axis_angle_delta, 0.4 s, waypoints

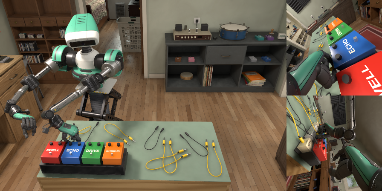R 700 -35 168, 64 43 -64, -17 89 42, 16, tips 15 25 124, 15 68 125, 7 43 74, -10 40 66, -21 39 60. L 629 169 78, 3 1 -100, 29 -96 0, 2, tips 16 -35 106, 19 -57 108, 6 -45 63, -10 -43 55, -22 -42 51. Base. Camera 1449 837 992, -81 -25 -53, -27 96 -3

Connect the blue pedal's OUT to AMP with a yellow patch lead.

right position: 0.1 0.0 -0.1; gripper: 1.6; thumb: 0.0 0.0 0.0; index: 0.0 0.0 0.0; middle: 0.0 0.0 0.0; ring: 0.0 0.0 0.0; little: 0.0 0.0 0.0
left position: -0.3 0.0 0.0; rotation: -0.92 0.31 -0.25 0.3; gripper: 0.2; thumb: 0.0 0.1 0.0; index: 0.0 -0.1 0.0; middle: 0.0 0.0 0.0; ring: 0.0 0.0 0.0; little: 0.0 0.0 0.0
base: 0.0 0.0 0.0
